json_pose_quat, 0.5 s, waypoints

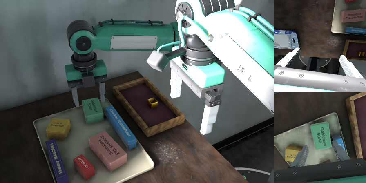R 567 -321 78, 0 0 -100, -100 9 0, 67. L 424 -9 240, 0 0 -100, 0 -100 0, 110. Camera 696 360 620, -31 -74 -60, -92 39 0
{"right": {"position": [0.567, -0.321, 0.078], "rotation": [0.000, 0.675, -0.738, -0.001], "gripper": 0.067}, "left": {"position": [0.424, -0.009, 0.240], "rotation": [0.001, -1.000, 0.000, 0.001], "gripper": 0.110}}

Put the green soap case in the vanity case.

{"right": {"position": [0.559, -0.335, 0.040], "rotation": [0.000, 0.678, -0.735, 0.001]}, "left": {"rotation": [0.000, -1.000, 0.000, 0.000]}}
